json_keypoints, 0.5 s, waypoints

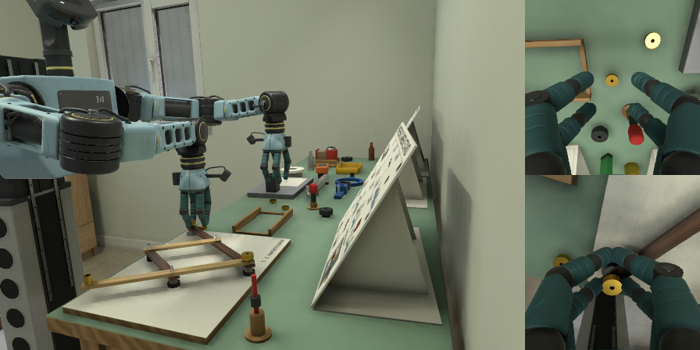R 379 4 37, 0 0 -100, 10 -99 0, 0, tips 19 -5 130, 19 6 130, -19 16 131, -19 -17 131. L 536 261 91, -1 0 -100, 21 98 0, 36, tips 19 26 131, 19 -26 131, -19 -26 131, -19 26 131. Base. Camera 743 -838 326, -22 96 -20, 98 21 -5
{"right": {"points": [379.9, 4.7, 156.8, 378.5, 14.2, 36.7, 380.5, -5.7, 36.8], "thumb": [18.6, -5.3, 130.4], "index": [18.6, 5.7, 130.3], "middle": [-18.6, 15.9, 130.8], "ring": [-18.6, -16.9, 131.1]}, "left": {"points": [536.6, 261.0, 211.4, 541.8, 288.2, 91.4, 530.0, 233.7, 91.5], "thumb": [18.6, 26.0, 131.3], "index": [18.6, -25.9, 131.1], "middle": [-18.6, -25.6, 130.8], "ring": [-18.6, 25.7, 130.9]}, "base": [0.0, 0.0, 0.000]}

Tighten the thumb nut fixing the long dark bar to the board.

{"right": {"points": [378.7, -2.4, 157.4, 380.6, 7.0, 37.4, 375.3, -12.4, 37.5], "thumb": [18.6, 3.5, 126.2], "index": [18.6, -8.8, 123.0], "middle": [-18.6, -0.4, 124.3], "ring": [-18.6, -0.1, 124.4]}, "left": {"points": [536.6, 261.1, 211.2, 541.9, 288.2, 91.2, 530.1, 233.8, 91.3], "thumb": [18.6, 25.9, 131.3], "index": [18.6, -25.3, 130.9], "middle": [-18.6, -25.4, 130.9], "ring": [-18.6, 26.4, 131.6]}, "base": [0.2, -0.1, 0.000]}
